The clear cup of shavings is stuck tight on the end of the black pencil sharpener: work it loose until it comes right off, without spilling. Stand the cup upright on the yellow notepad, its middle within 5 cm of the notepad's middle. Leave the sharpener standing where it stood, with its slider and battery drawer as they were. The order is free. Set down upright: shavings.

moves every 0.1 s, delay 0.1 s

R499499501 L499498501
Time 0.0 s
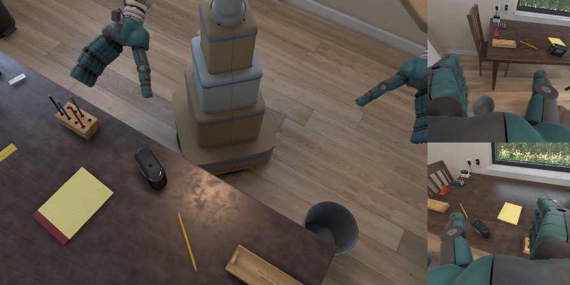C562 R432700403475538411404500527157t500404681i543593684m514593684r486593684l457593684e445674544 L626714383445539426418489556156t500597680i543407683m514407683r486407683l457407683e630673507

R501504495501496501500t500506500i500494500m500494500r500494500l500494500
R505512486503490502500t500511500i500489500m500489500r500489500l500489500
R508517479505486503500t500511500i500489500m500489500r500489500l500489500
R510518477505484504500t500510499i500489500m500489500r500489500l500489500
R511518476505483504500t500509499i500489500m500489500r500489500l500489500
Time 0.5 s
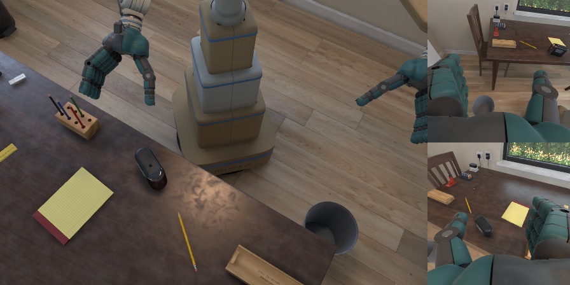C562 R436706396488542410401495512142t500414681i543582684m514582684r486582684l457582684e433675538 L626714383445539426418489556156t500597680i543407683m514407683r486407683l457407683e630673507

R512518476505483504500t500509499i500490499m500490499r500490499l500490499
R512518476506483504500t500510499i500490499m500490499r500490499l500490499
R512519475506484504500t500510500i500489500m500489500r500489500l500489500
R512520475506484504500t500511500i500489500m500489500r500489500l500489500
R512522475506483504500t500511500i500495500m500495500r500495500l500495500
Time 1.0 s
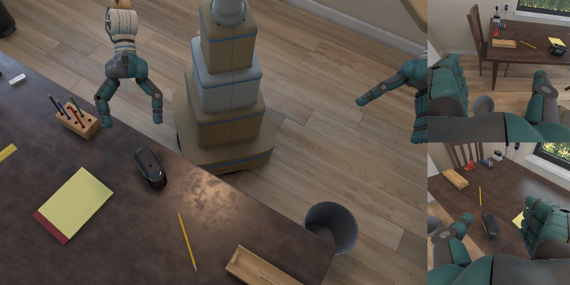C562 R443717382510550414403488481112t500428681i543565684m514565684r486565684l457565684e416678520 L626714383445539426418489556156t500597680i543407683m514407683r486407683l457407683e630673507

R511524476506483503500t500509500i500496500m500496500r500496500l500496500
R511526476506483503500t500507500i500496500m500496500r500496500l500496500
R510525478505484504500t500501500i500498500m500498500r500498500l500498500 L499498501
R510524481504486503500t500504500i500498500m500498500r500498500l500498500
R506517489503490502500t500513500i500495500m500495500r500495500l500495500
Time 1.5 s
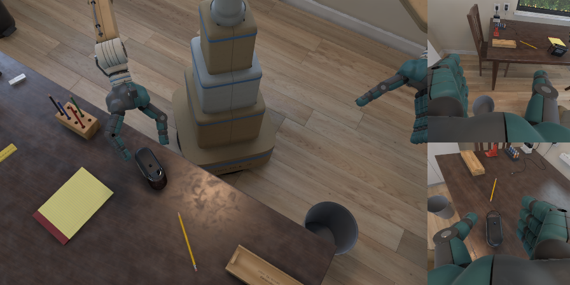C562 R449732369530559425414484452096t500437681i543559684m514559684r486559684l457559684e410681500 L626714383445539426418489556156t500597680i543407683m514407683r486407683l457407683e630673507

R503507496t500503500i500499500m500499500r500499500l500499500
R500500501501499500500t500498500i500501500m500501500r500501500l500501500
hold
hold
R500499501
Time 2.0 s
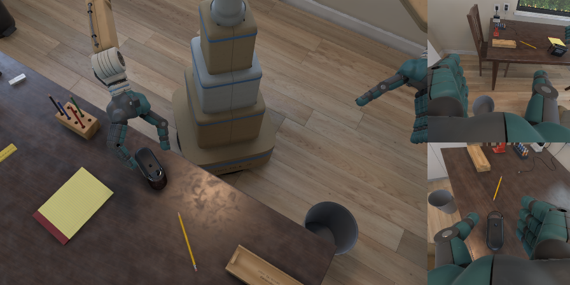C562 R450735367534561429417484446093t500440681i543558684m514558684r486558684l457558684e411682494 L626713383445539426418489556156t500597680i543407683m514407683r486407683l457407683e630673507

hold
hold
hold
R503507497t500503500i500497500m500497500r500497500l500497500
R506516493t500508500i500495500m500495500r500495500l500495500
R507523489500501500500t500504500
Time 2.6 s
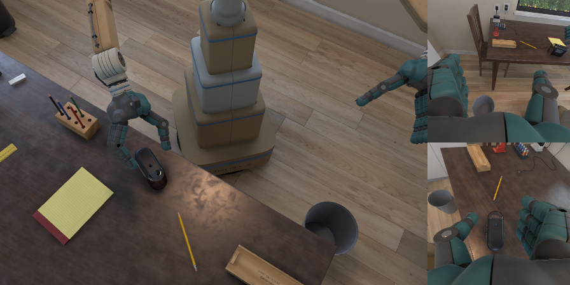C562 R451737365534561429417484446092t500439681i543557684m514557684r486557684l457557684e414684492 L626713383445539426418489556156t500597680i543407683m514407683r486407683l457407683e630673507

R506528489t500504500i500495500m500495500r500495500l500495500
R506529489t500504500i500495500m500495500r500495500l500495500
R504527491t500504500
R503524494t500502500i500499500m500499500r500499500l500499500
R502520496t500509499i500496500m500496500r500496500l500496500
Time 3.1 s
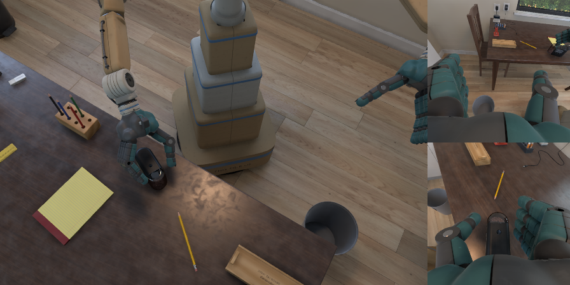C562 R455753359534561429417484447079t500445681i543550684m514550684r486550684l457550684e423688485 L626714383445539426418489556156t500597680i543407683m514407683r486407683l457407683e630673507

R501516498t500504500i500496500m500496500r500496500l500496500
R500511499t500505500i500496500m500496500r500496500l500496500
R499506501t500509499i500496500m500496500r500496500l500496500
Rt500502500i500499500m500499500r500499500l500499500
R499499501
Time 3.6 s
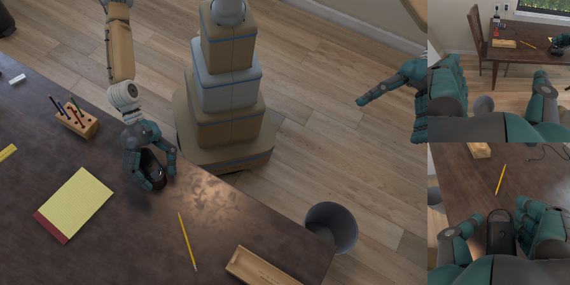C562 R455760358534561429417484447067t500453680i543546684m514546684r486546684l457546684e426689483 L626714383445539426418489556156t500597680i543407683m514407683r486407683l457407683e630673507

Rt500502500i500497500m500497500r500497500l500497500
Rt500508500i500491500m500491500r500491500l500491500
Rt500512500i500488500m500488500r500488500l500488500
Rt500504500i500499500m500499500r500499500l500499500
Rt500511498i500497499m500497499r500497499l500497499
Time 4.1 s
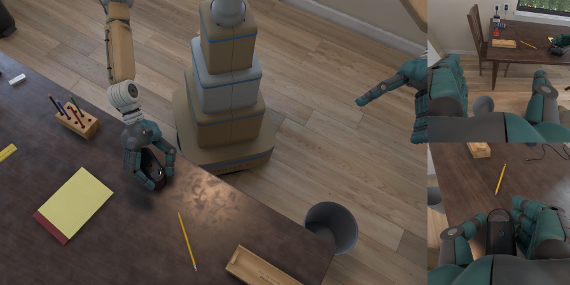C562 R455760358533562429417484447052t500459680i543537684m514537684r486537684l457537684e426689483 L626714383445539426418489556156t500597680i543407683m514407683r486407683l457407683e630673507

Rt500520494i500493498m500493498r500493498l500493498
Rt500527491i500489497m500489497r500488497l500489497
Rm500489498r500488497
Rt500526492i500487497m500486497r500484497l500486497
Rt500525492
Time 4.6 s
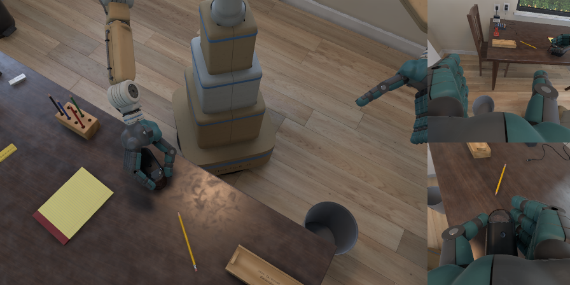C562 R456760358533562429417484447047t500464679i543537683m514537683r486537683l457537683e426689482 L626714383445539426418488556156t500597680i543407683m514407683r486407683l457407683e630673507

Rr500485497
Rl500488497
Rt500524493r500486497
R498497502
R498496502
R499495501
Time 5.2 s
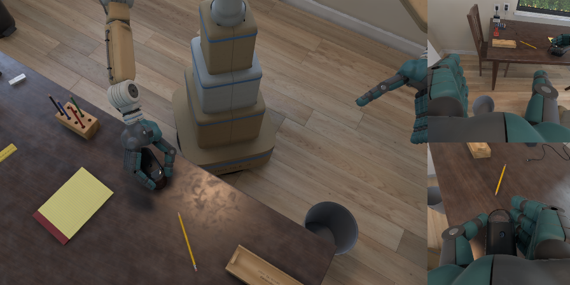C562 R456759358533562429417484447047t500464679i543537683m514537683r486537683l457537683e426689483 L626714383445539426418489556156t500597680i543407683m514407683r486407683l457407683e630673507

R500494499
R501494498t500523494i500488498m500488498l500488498
R502495497
R503495496
R503496495i500489498r500488498l500489498
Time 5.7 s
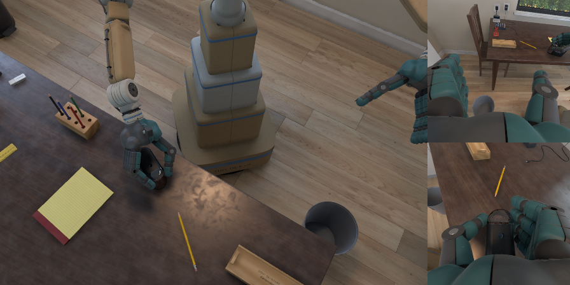C562 R456757357533562429417484447047t500463679i543536683m514536683r486536683l457536683e426689482 L626714383445539426418489556156t500597680i543407683m514407683r486407683l457407683e630673507

R502497497
Rt500522494m500489498l500490498
R500499501
hold
Rt500521495i500490498
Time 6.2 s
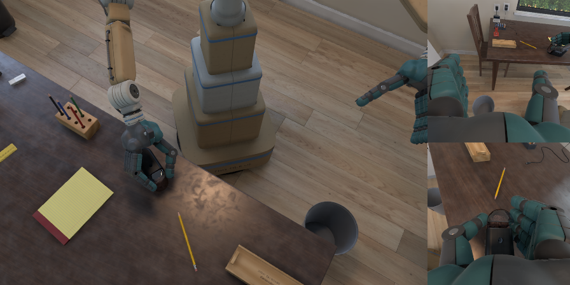C562 R457757356533562429417484447047t500463679i543536683m514536683r486536683l457536683e426689481 L626714383445539426418489556156t500597680i543407683m514407683r486407683l457407683e630673507

Rm500490498r500489498
R502495496500499500500
R506489490500497500500
R505484484500499500500
R500481481500503500500
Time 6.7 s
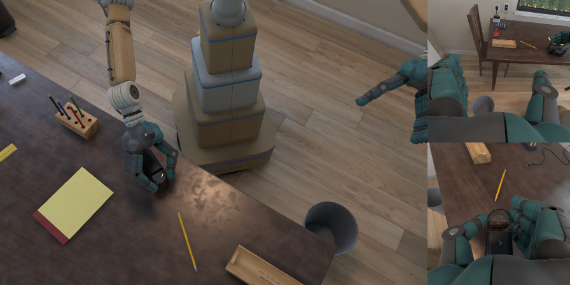C562 R459754353535562429418484445048t500463680i543536683m514536683r486536683l457536683e426689477 L626714383445539426418489556156t500597680i543407683m514407683r486407683l457407683e630673507

R486482483500508500500
R470484487500513500500
R458489493500516500500
R452493496499518500500t500520495i500491498r500490498l500491498
R449496498499518500500
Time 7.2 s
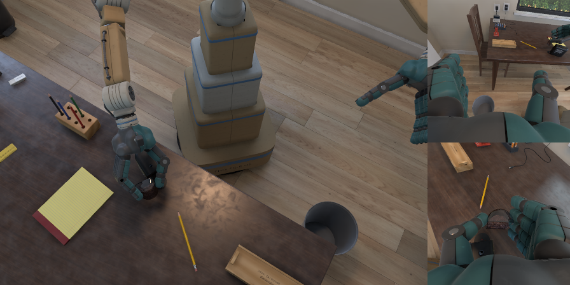C562 R448747345522562425410484460048t500463680i543536683m514536683r486536683l457536683e422687475 L626714383445539426418489556156t500597680i543407683m514407683r486407683l457407683e630673507

R449498499499517500500
R448499500500517500500
R448500500500517501500
R448501501499517501500
R448503501499517501500
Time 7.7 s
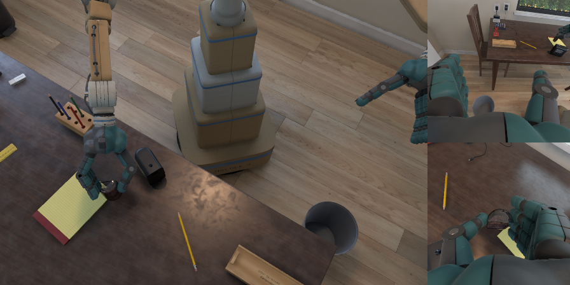C562 R420747344498562422402485490048t500463680i543536683m514536683r486536683l457536683e414683476 L626713383445539426418489556156t500597680i543407683m514407683r486407683l457407683e630673507

R450504501500517501500
R455505500500516500500
R461508501500516500500
R467512501500515501500
R479515501500512501500
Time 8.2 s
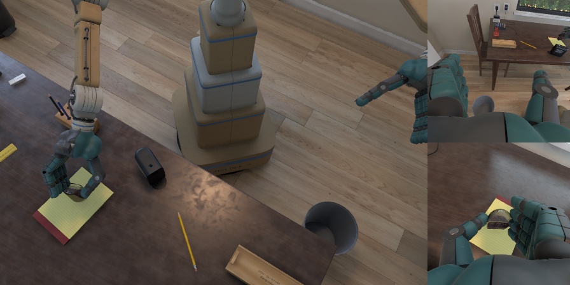C562 R395750344476562425403485519048t500463680i543536683m514536683r486536683l457536683e410681471 L626713383445539426418489556156t500597680i543407683m514407683r486407683l457407683e630673507

R488518502500509501500
R495516502500505501500
R499512502
R501506502500501500500
hold
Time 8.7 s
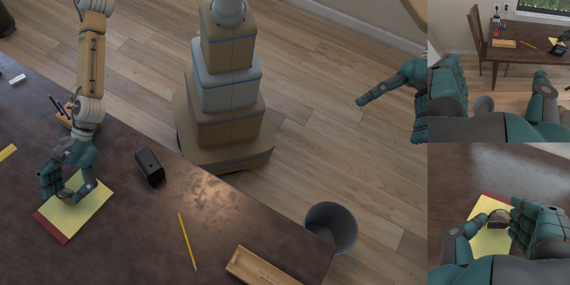C562 R388759344466562429406485532048t500463680i543536683m514536683r486536683l457536683e415682466 L626714383445539426418489556156t500597680i543407683m514407683r486407683l457407683e630673507

hold
hold
hold
hold
hold
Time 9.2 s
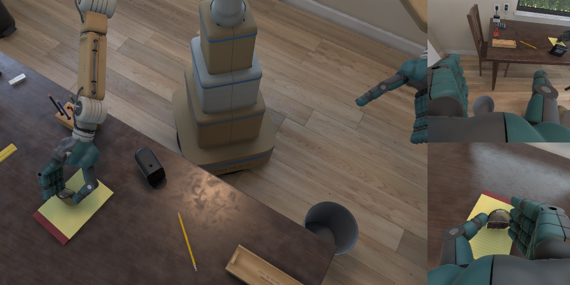C562 R388759344465561429407484532048t500463680i543536683m514536683r486536683l457536683e415682466 L626713383445539426418489556156t500597680i543407683m514407683r486407683l457407683e630673507

Rt500510498i500495499m500495499r500495499l500495499
Rt500499500i500499500m500499500r500499500l500499500
Ri500501500m500501500r500501500l500501500
Rt500499500i500502500m500502500r500502500l500502500
Rt500499500i500503500m500503500r500503500l500503500
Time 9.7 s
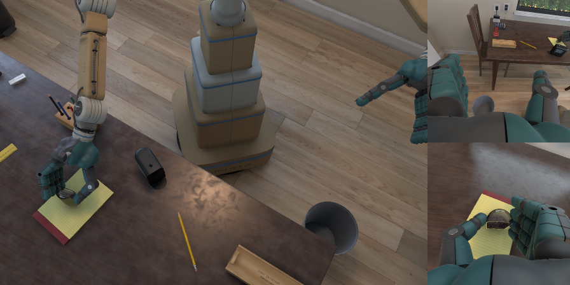C562 R388759344465562429407484532051t500460680i543537683m514537683r486537683l457537683e415682465 L626713383445539426418489556156t500597680i543407683m514407683r486407683l457407683e630673507

Rt500498500i500503500m500503500r500503500l500503500
Rt500491500i500508500m500508500r500509500l500508500
Rt500486500i500510500m500510500r500511500l500510500
Rt500489500r500508500
hold
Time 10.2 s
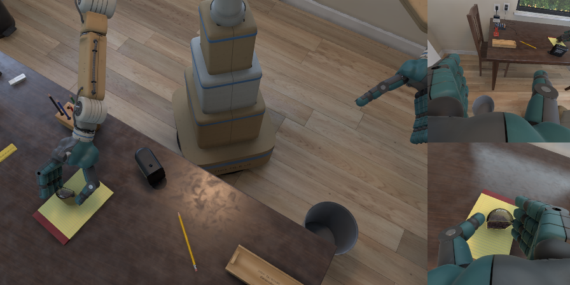C562 R388759344465562430407485533069t500452680i543546684m514546684r486546684l457546684e415682466 L626713383445539426418489556156t500597680i543407683m514407683r486407683l457407683e630673507

Rt500497500
hold
R500495502t500495500i500505500m500505500r500505500l500505500
R501488504t500489500i500511500m500511500r500511500l500511500
R502481506t500484500i500515500m500515500r500515500l500515500
R503475508t500486500i500513500m500513500r500513500l500513500
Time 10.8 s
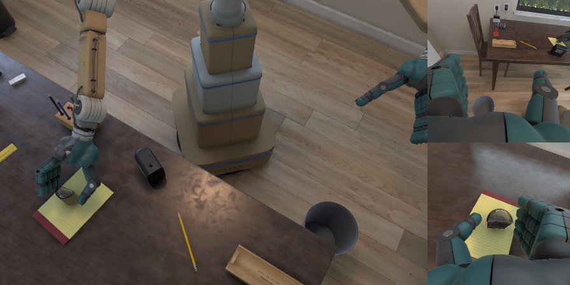C562 R388757345465562430407484533083t500445680i543553684m514553684r486553684l457553684e414682467 L626714383445539426418489556156t500597680i543407683m514407683r486407683l457407683e630673507

R505471511
R507466513
R507463515
R508463517
R508466517
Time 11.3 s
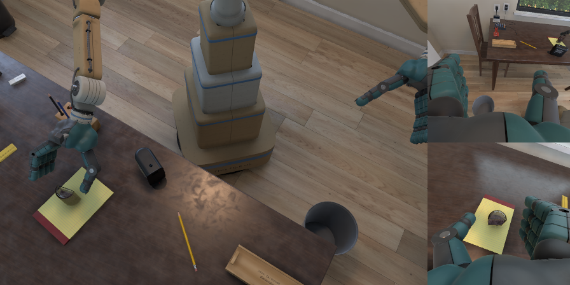C562 R391741351465562430407484533108t500432680i543566684m514566684r486566684l457566684e407680477 L626713383445539426418489556156t500597680i543407683m514407683r486407683l457407683e630673507

R508471517
R505480513
R502490506
hold
hold
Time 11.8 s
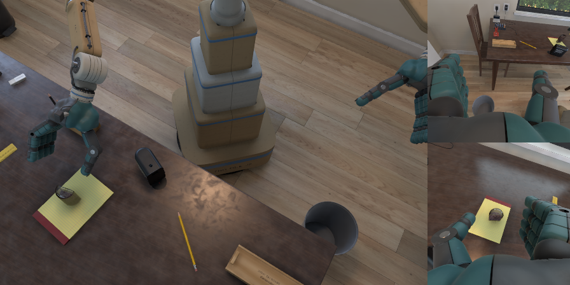C562 R395729358465562430407484532109t500431680i543566684m514566684r486566684l457566684e401676485 L626713383445539426418489556156t500597680i543407683m514407683r486407683l457407683e630673507

hold
hold
hold
R500497502
hold
R500498501
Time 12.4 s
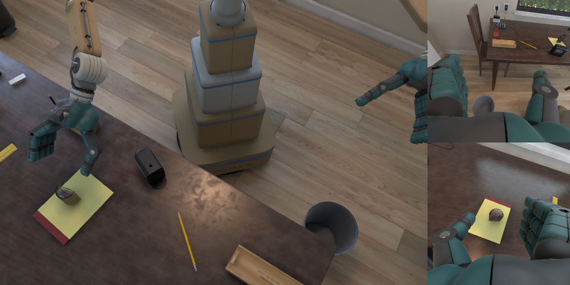C562 R395729358465562429407484532109t500431680i543566684m514566684r486566684l457566684e401676485 L626713383445539426418489556156t500597680i543407683m514407683r486407683l457407683e630673507

hold
hold
hold
hold
hold
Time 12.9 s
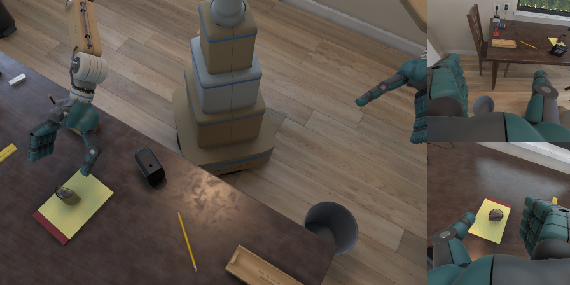C562 R395729357465562429407484532109t500431680i543566684m514566684r486566684l457566684e401676485 L626713383445539426418489556156t500597680i543407683m514407683r486407683l457407683e630673507

hold
hold
hold
hold
hold
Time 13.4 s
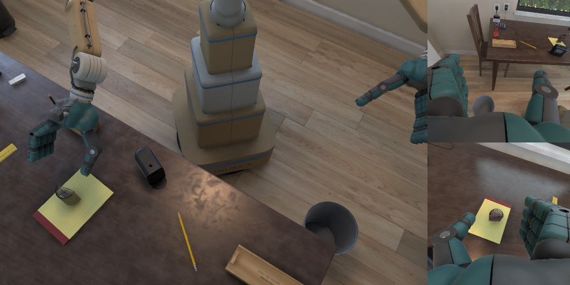C562 R395729357465562429407484532109t500431680i543566684m514566684r486566684l457566684e401676485 L626713383445539426418489556156t500597680i543407683m514407683r486407683l457407683e630673507

done
